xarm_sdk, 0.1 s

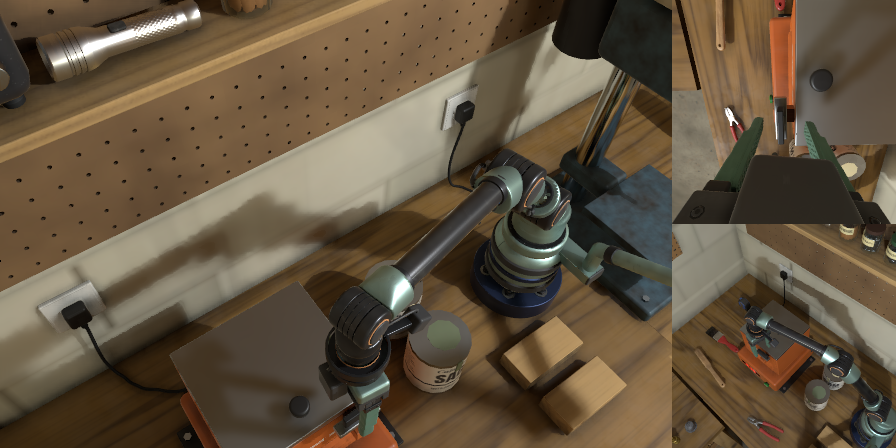R 496 117 311, 1 0 -100, -12 -99 0, 52. Camera 671 335 1065, -34 -50 -80, -82 57 0
arm.set_servo_cartesian([496.1, 117.4, 310.9, -179.8, -0.5, -6.6])
arm.set_gripper_position(549)

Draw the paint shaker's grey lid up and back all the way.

arm.set_servo_cartesian([512.3, 102.4, 317.9, -179.1, -1.3, -21.1])
